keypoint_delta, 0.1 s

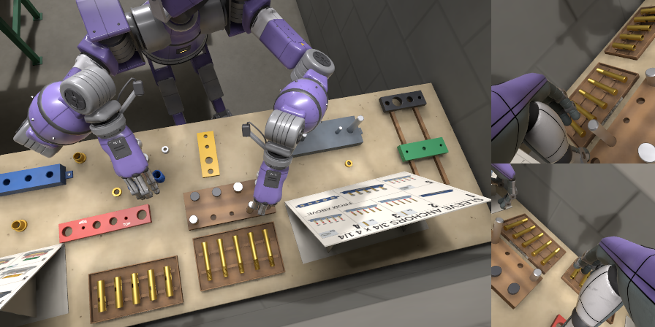R -207 671 201, 0 100 0, 41 0 -91, 96, tips 15 -12 123, 21 106 124, 4 106 125, -13 107 122. L 72 756 161, 0 100 1, 19 -1 98, 40, tips 15 -19 124, 23 -74 126, 7 -74 126, -10 -40 66. Base. Camera 920, 4 95 31, 100 -4 0

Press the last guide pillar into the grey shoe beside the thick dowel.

R500500500500500500500500500 L483511486501500504499500495t500500500m500500500r500500500
